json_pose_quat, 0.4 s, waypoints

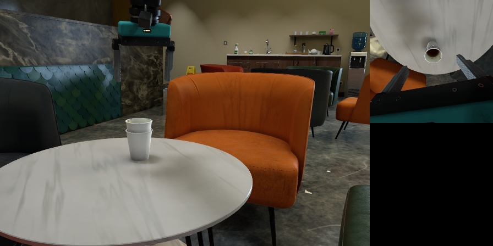R 1009 17 774, 18 0 -98, 0 100 0, 110. Camera 297 189 818, 91 -36 -21, -36 -93 1
{"arm": {"position": [1.009, 0.017, 0.774], "rotation": [0.088, 0.000, 0.996, 0.000], "gripper": 0.110}}

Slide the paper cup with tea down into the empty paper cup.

{"done": true}
